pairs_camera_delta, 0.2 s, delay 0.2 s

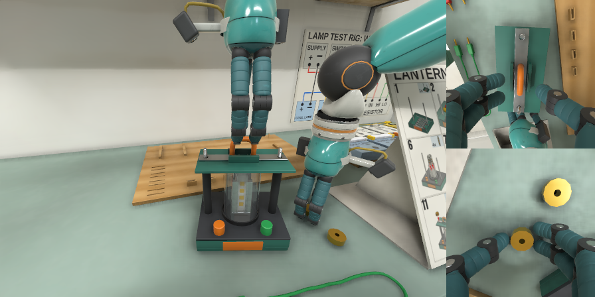R 170 113 340, 0 91 41, -65 31 -70, 27, tips 0 -22 145, 12 22 146, -12 22 146. L 30 -31 250, 0 91 41, 0 -41 91, 34, tips 0 26 145, 12 -25 146, -12 -25 146. Base. Head -16 24. Camera 1078, 0 -91 -41

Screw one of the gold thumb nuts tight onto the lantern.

R: position x=+0 y=+0 z=+0 grip=-6 thumb thumb_x=+0 thumb_y=+3 thumb_z=+1 index index_x=+0 index_y=-5 index_z=+0 middle middle_x=+0 middle_y=-5 middle_z=+0 | L: position x=-1 y=-3 z=-2 rotation rx=-0.1 ry=-0.1 rz=+0.0 grip=+11 thumb thumb_x=+0 thumb_y=+6 thumb_z=+1 index index_x=+0 index_y=-5 index_z=+1 middle middle_x=+0 middle_y=-5 middle_z=+0 | base forward=+0 left=+0 turn_left=+0.0 | head pan=+0.1 tilt=+0.0
